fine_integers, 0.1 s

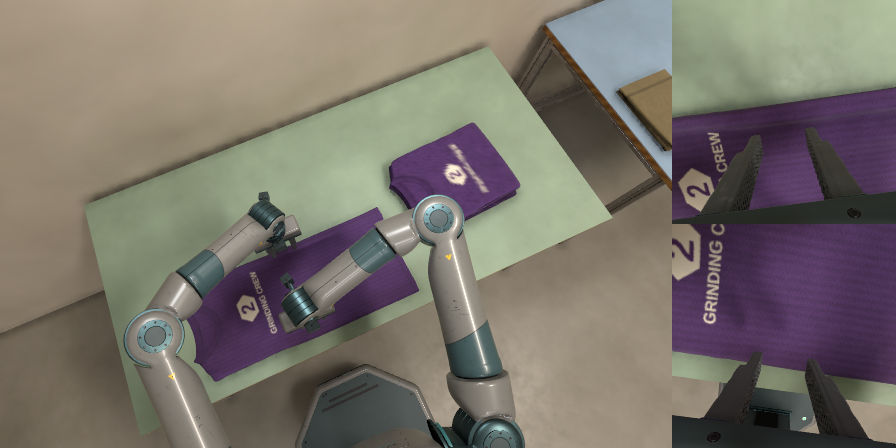R 449 -3 101, 0 0 -100, 1 -100 0, 52. L 670 -1 102, 0 0 -100, 1 -100 0, 52. Base. Camera 298 -48 1234, 32 -10 -94, -40 -92 -3
44877,-298,10132,31391,206,-10,5196,67010,-76,10239,-31408,-146,-32,5192,0,0,0

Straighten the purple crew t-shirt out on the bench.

44755,-315,8552,31391,201,0,5196,66897,-97,8737,-31410,-144,-45,5192,-11,-5,0
